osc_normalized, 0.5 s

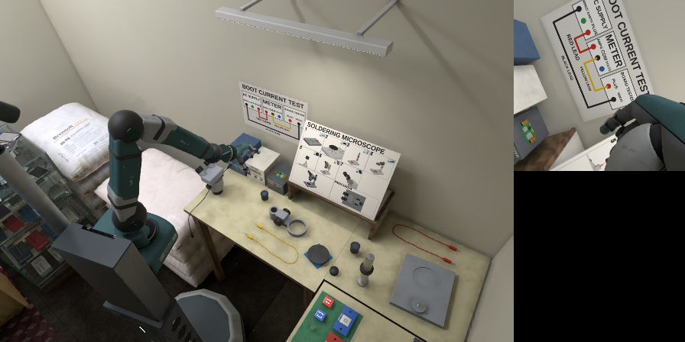R 519 -265 1163, 17 -44 -88, 97 -9 24, 60, tips 15 -5 125, 15 98 126, 6 43 74. Base. Camera -389 -723 2156, 62 31 -72, 35 -93 -9

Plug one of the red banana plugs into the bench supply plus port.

[0.000, 0.000, 0.000, 0.000, 0.000, 0.000, -0.25, 0.000, 0.000, 0.000, 0.000, 0.000, 0.000, 0.000, 0.000, 0.000, 0.000, 0.000, -0.508]
